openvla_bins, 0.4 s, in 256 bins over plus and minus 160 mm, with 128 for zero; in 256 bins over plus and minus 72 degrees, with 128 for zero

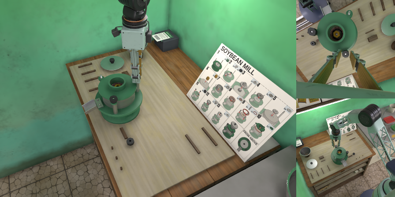R -47 -104 999, 0 70 72, 12 -71 69, 40. Base. Camera 835, 0 -70 -72

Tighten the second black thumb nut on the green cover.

128 128 128 128 110 110 25 128 128 128
